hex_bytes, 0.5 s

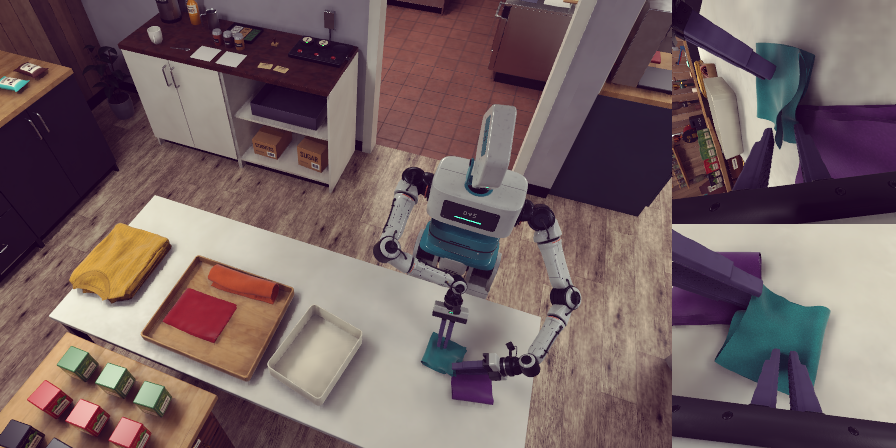R 406 1701 800, -15 84 -52, -96 0 29, 13. L 445 1688 694, -83 53 17, 52 85 -11, 30. Base. Camera 1721, 0 77 64, 100 1 0

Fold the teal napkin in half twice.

800800800800800800E5B7FC7C67F7800800800C31800800800
